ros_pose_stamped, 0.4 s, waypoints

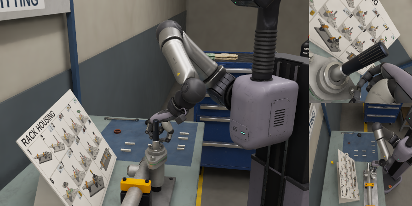R 384 -55 148, -1 -6 -100, 62 -78 4, 4, tips 15 26 90, 16 48 91, 6 37 56, -8 35 50. Base. Camera 782 759 572, -41 -86 -31, -90 43 -1
pose: {position: {x: 0.3844, y: -0.0553, z: 0.1479}, orientation: {x: 0.943, y: 0.330, z: -0.013, w: 0.027}}
gripper: {position: 0.0036}
thumb: {thumb_x: 0.0149, thumb_y: 0.0262, thumb_z: 0.0899}
index: {index_x: 0.0157, index_y: 0.0478, index_z: 0.0914}
middle: {middle_x: 0.0058, middle_y: 0.0370, middle_z: 0.0561}
ring: {ring_x: -0.0081, ring_y: 0.0353, ring_z: 0.0499}
base: {forward: 0.0000, left: 0.0000, turn_left: 0.000}

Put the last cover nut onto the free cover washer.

pose: {position: {x: 0.3844, y: -0.0553, z: 0.1444}, orientation: {x: 0.943, y: 0.330, z: -0.013, w: 0.027}}
gripper: {position: 0.0003}
thumb: {thumb_x: 0.0153, thumb_y: 0.0293, thumb_z: 0.0887}
index: {index_x: 0.0163, index_y: 0.0443, index_z: 0.0897}
middle: {middle_x: 0.0058, middle_y: 0.0370, middle_z: 0.0564}
ring: {ring_x: -0.0081, ring_y: 0.0353, ring_z: 0.0498}
base: {forward: -0.0001, left: 0.0001, turn_left: 0.000}
